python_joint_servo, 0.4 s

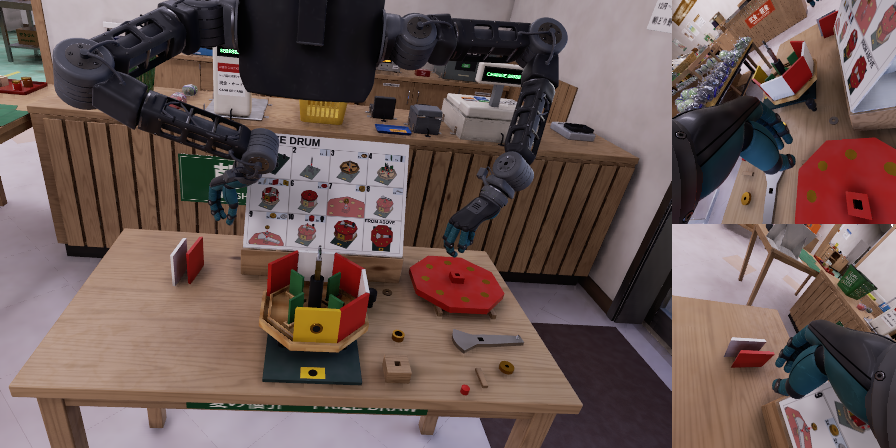R joints 74 36 -114 125 87 -96 -133, 229 -174 989, 0 0 -100, -69 -72 0, 18, tips 15 30 125, 24 63 126, 7 64 125, -10 40 66. L joints 44 101 -92 120 127 -23 -83, 282 388 972, 0 0 -100, -48 88 0, 16, tips 15 -31 124, 24 -62 125, 6 -62 125, -10 -40 66. Torso joints 528. Base. Camera 1208 -11 1516, -88 9 -47, 5 99 10
right.servo_j([1.290, 0.628, -1.996, 2.179, 1.511, -1.679, -2.313])
right.gripper.move(0.018)
right.move_thumb(0.015, 0.030, 0.125)
right.move_index(0.024, 0.063, 0.126)
right.move_middle(0.007, 0.064, 0.125)
right.move_ring(-0.010, 0.040, 0.066)
left.servo_j([0.764, 1.763, -1.610, 2.096, 2.213, -0.408, -1.454])
left.gripper.move(0.016)
left.move_thumb(0.015, -0.031, 0.124)
left.move_index(0.024, -0.062, 0.125)
left.move_middle(0.006, -0.062, 0.125)
left.move_ring(-0.010, -0.040, 0.066)
torso.move(0.528)
base.move(0.000, 0.000, 0.000)

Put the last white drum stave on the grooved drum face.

right.servo_j([1.364, 0.737, -2.240, 2.353, 1.153, -1.729, -2.649])
right.move_thumb(0.015, 0.030, 0.124)
right.move_index(0.023, 0.064, 0.126)
left.servo_j([0.763, 1.763, -1.610, 2.096, 2.212, -0.407, -1.453])
